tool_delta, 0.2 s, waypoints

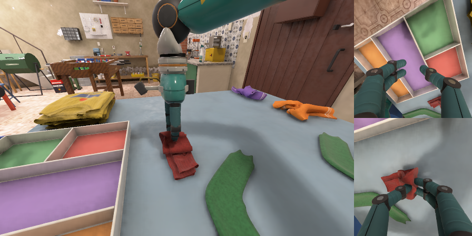R -7 190 266, 1 100 -10, -10 10 99, 3, tips 0 -10 144, 12 10 146, -12 10 146. L -311 101 151, 0 100 0, 27 0 96, 27, tips 0 23 146, 12 -22 147, -12 -22 147. Base. Head -14 29. Camera 244, 0 48 88, 100 0 0

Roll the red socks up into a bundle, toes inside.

R496489496493500496497t500506498i500495498m500494498 L500500500t500499500i500501500m500501500 B500500500 E501502
